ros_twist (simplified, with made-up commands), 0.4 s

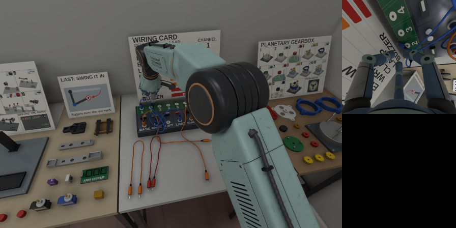R 663 169 112, 33 2 -94, -50 85 -16, 22, tips 0 -19 146, 16 10 146, -16 10 146. Base. Camera 63 195 598, 68 -13 -72, -19 -98 0

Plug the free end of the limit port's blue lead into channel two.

twist: {linear: {x: 0.000, y: -0.001, z: -0.010}, angular: {x: -0.38, y: -0.13, z: 0.90}}
gripper: {position: 0.022}
thumb: {thumb_x: 0.000, thumb_y: 0.000, thumb_z: 0.000}
index: {index_x: 0.000, index_y: 0.000, index_z: 0.000}
middle: {middle_x: 0.000, middle_y: 0.000, middle_z: 0.000}
cmd_vel: {linear: {x: 0.000, y: 0.000}, angular: {z: 0.000}}
